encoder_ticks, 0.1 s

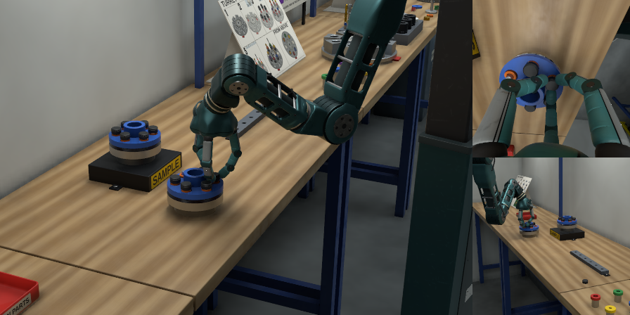R joints -65 16 112 -41 -109 -126, 300 312 81, 0 0 -100, -99 15 0, 17, tips 0 -15 152, 14 8 152, -17 10 151. Torso joints 725. Base. Camera -645 1513 760, 55 -74 -39, -80 -60 1
1307,2228,3318,1584,808,610,17,0,-15,152,14,8,152,-17,10,151,725,0,0,2048

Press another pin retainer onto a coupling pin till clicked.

1309,2223,3312,1587,818,616,2,0,-6,147,-1,3,144,-1,2,143,725,0,0,2048
